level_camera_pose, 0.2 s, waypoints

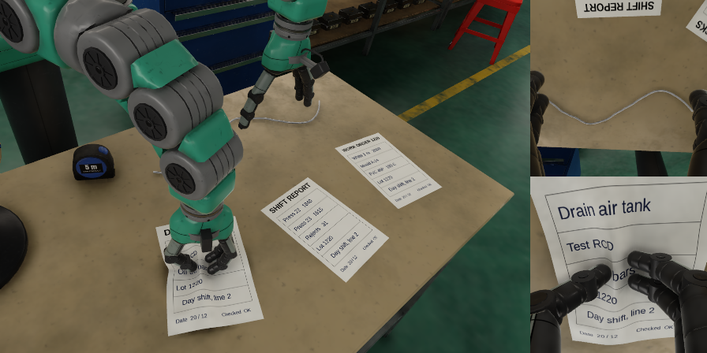R -22 587 373, 2 100 1, 96 -2 27, 14, tips 0 -15 143, 12 16 145, -12 16 145. L 83 429 615, 0 100 0, -75 0 -66, 126, tips 0 75 145, 12 -74 147, -12 -74 147. Camera 602, 10 70 71, 99 -14 0
R494647343502600501596498527014t500500500i500500500m500500500 L521607404500600500425500434126t500500500i500500500m500500500

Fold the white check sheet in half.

R494647343502600501596498527016t500498502i500501501m500502500
